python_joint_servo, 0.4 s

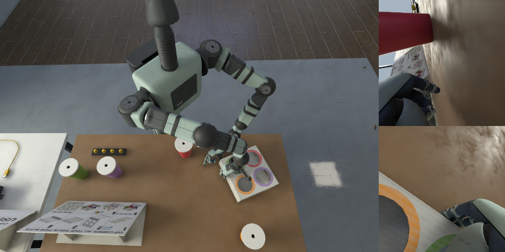R joints 100 -18 30 75 39 -31 134, 466 -9 44, 28 33 -90, -55 -72 -43, 81, tips 13 -10 102, 18 88 105, 3 90 105, -10 90 102. L joints 74 23 37 98 -23 -8 -172, 351 -34 10, 47 -55 -70, 66 74 -13, 59, tips 4 9 101, 12 -89 104, 6 -36 62, -8 -34 56. Torso joints 799. Base. Camera 555 -338 1106, -38 31 -87, 70 72 -5
right.servo_j([1.752, -0.313, 0.522, 1.301, 0.674, -0.543, 2.340])
right.gripper.move(0.081)
right.move_thumb(0.013, -0.010, 0.102)
right.move_index(0.018, 0.088, 0.105)
right.move_middle(0.003, 0.090, 0.105)
right.move_ring(-0.010, 0.090, 0.102)
left.servo_j([1.294, 0.404, 0.650, 1.703, -0.409, -0.131, -3.008])
left.gripper.move(0.059)
left.move_thumb(0.004, 0.009, 0.101)
left.move_index(0.012, -0.089, 0.104)
left.move_middle(0.006, -0.036, 0.062)
left.move_ring(-0.008, -0.034, 0.056)
torso.move(0.799)
base.move(0.000, 0.000, 0.000)

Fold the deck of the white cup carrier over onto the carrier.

right.servo_j([1.744, -0.321, 0.516, 1.286, 0.677, -0.556, 2.337])
right.move_thumb(0.014, -0.006, 0.103)
right.move_index(0.017, 0.089, 0.105)
right.move_middle(0.004, 0.090, 0.106)
right.move_ring(-0.011, 0.089, 0.103)
left.servo_j([1.309, 0.410, 0.644, 1.724, -0.413, -0.127, -2.978])
left.gripper.move(0.056)
left.move_thumb(0.015, 0.006, 0.103)
left.move_index(0.012, -0.089, 0.103)
